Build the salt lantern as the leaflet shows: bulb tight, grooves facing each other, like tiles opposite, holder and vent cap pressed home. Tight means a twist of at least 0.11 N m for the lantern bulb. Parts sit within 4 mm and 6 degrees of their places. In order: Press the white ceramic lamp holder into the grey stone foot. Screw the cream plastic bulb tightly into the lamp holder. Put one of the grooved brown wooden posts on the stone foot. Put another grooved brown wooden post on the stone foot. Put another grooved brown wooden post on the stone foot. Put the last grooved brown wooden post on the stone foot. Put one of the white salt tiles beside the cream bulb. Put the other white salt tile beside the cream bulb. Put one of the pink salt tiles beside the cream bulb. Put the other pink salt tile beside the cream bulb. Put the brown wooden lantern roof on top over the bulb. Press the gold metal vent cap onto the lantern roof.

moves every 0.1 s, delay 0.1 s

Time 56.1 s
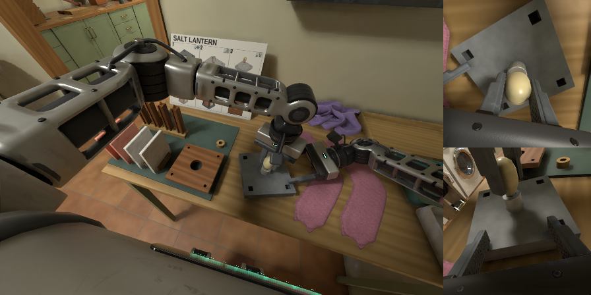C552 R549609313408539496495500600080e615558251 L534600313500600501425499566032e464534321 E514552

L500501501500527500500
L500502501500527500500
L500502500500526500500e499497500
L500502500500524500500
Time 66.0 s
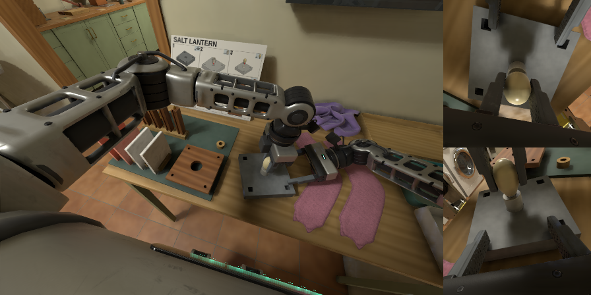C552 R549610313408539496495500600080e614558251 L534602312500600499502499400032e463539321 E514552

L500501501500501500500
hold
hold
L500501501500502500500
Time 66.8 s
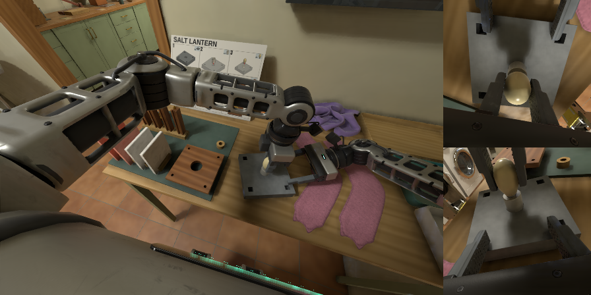C552 R549610313408539496495500600080e614558251 L534602312500600499487499401032e463538321 E514552

L500501501501524500500
L500501501500524500500
L500501500500524500500
L500501500500525500500
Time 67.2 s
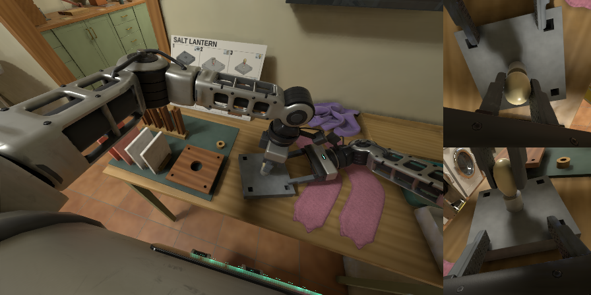C552 R549610313408539496495500600080e614558251 L534602312500600499457499410032e463538321 E514552

L500501500500525501500
L500501500500524501500e502496500
L500501500500524500500
L500502500500525500500
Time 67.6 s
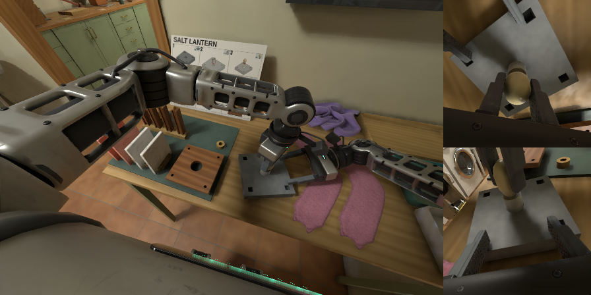C552 R549610313408539496495500600080e614558251 L534602312499600500424499436032e463537321 E514552

L500502501500525500500
L500502501500525500500
L500502501500524500500
L500502501500521500500
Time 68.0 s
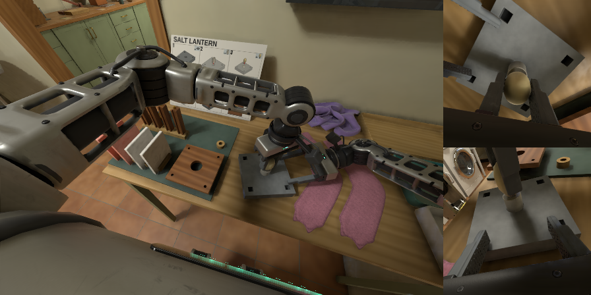C552 R549610313408539496495500600080e615558251 L534602312499600500406500465032e463537321 E514552

L500502500500518500500
L500502500500513500500
L500502501500508500500
L500502501500504500500
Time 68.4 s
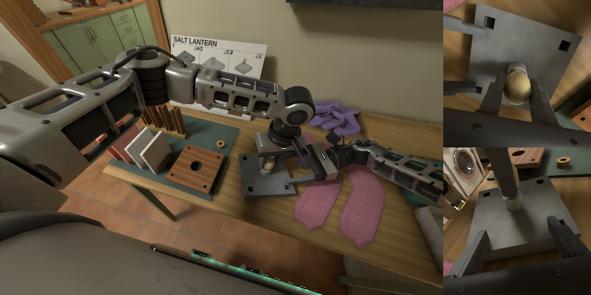C552 R549610313408539496495500600080e615558251 L534602312500600501400500492032e463537321 E514552

Le501498500
hold
hold
L500501501500502500500
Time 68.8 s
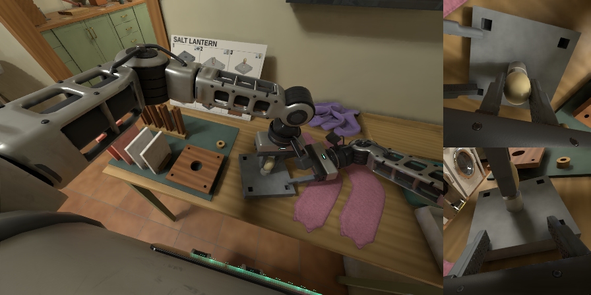C552 R549610313408539496495500600080e615558251 L534602312500600500400500496032e463536321 E514552

L500501500500505500500
L500502500500511500500
L500502500500516500500
L501502500500520500500
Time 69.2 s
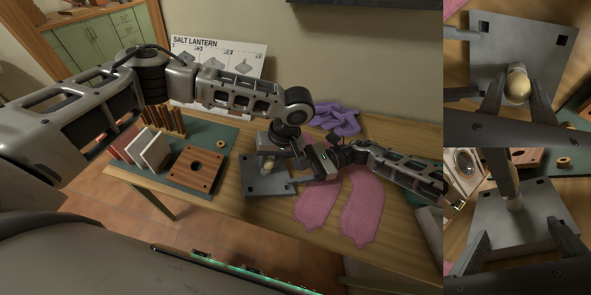C552 R549610313408539496495500600080e615558251 L534602312500600501400500508032e463536321 E514552

L501502500500523500500
L500501500500525500500
L500501501500525500500
L500501501500525500500e502496500
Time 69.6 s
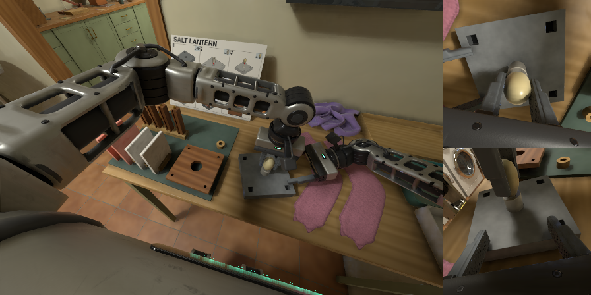C552 R549610313408539496495500600080e614558251 L534602312500600501410500543032e463536321 E514552

L500501501500524500500
L500501501500524500500
L500501501500525500500
L500501501500525500500
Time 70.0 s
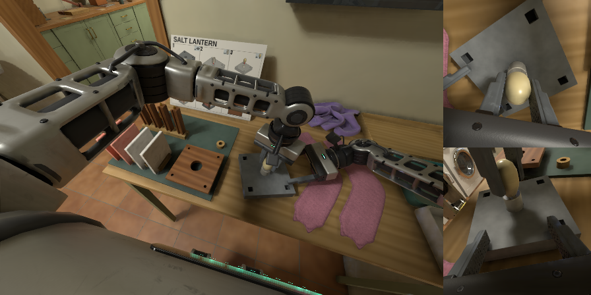C552 R549610313408539496495500600080e614558251 L534602313500600501428500570032e463535321 E514552

L500501501500524500500
L499501501500524501500
L499501501500524501500
L499501501500522500500
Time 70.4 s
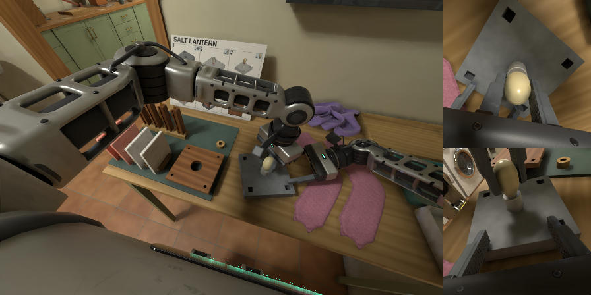C552 R549610313408539496495500600080e614558251 L534602312500600500464500593032e463535321 E514552

L499501501500519500500
L499501501501513500500
L500501501501507501500e500496500
L500501501500503501500
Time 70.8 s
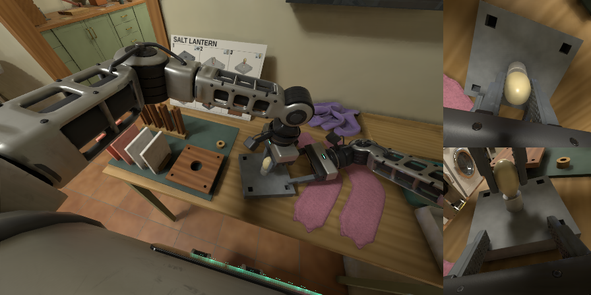C552 R549610313408539496495500600080e614558251 L534602312501600501488500599032e463535321 E514552

hold
hold
L499501501500500500516
L499500501
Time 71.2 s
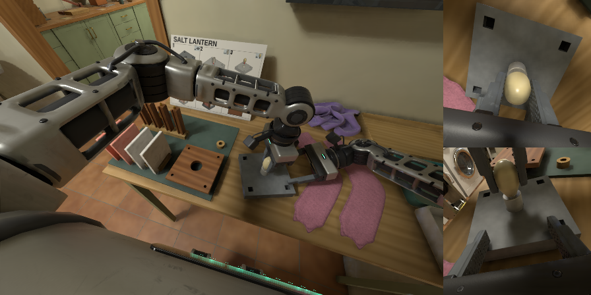C552 R549610313408539496495500600080e614558251 L534602312501600500490500599032e463535321 E514552

L500500501
L501499500
hold
hold
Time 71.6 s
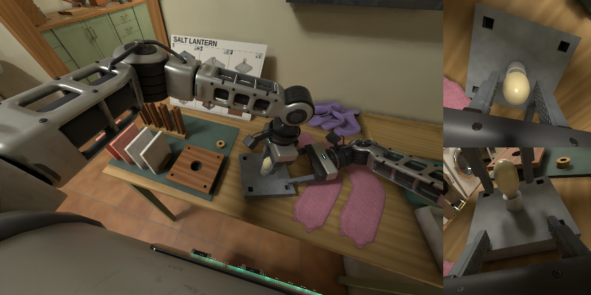C552 R549610313408539496495500600080e614558251 L534602313501600500490500599048e463535321 E514552

hold
L501501500500496500500
L501501500500490500500
L500500500500480500500
L500500500500471500500
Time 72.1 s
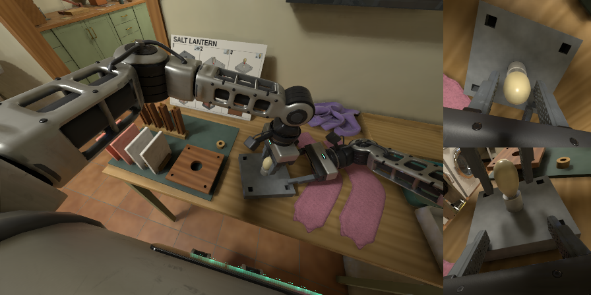C552 R549610313408539496495500600080e615558251 L534602313501600500478500598048e463535321 E514552

L500501500500464500500e501498500
L500501500500458500500
L501500500500456500500
L501500501500455500500
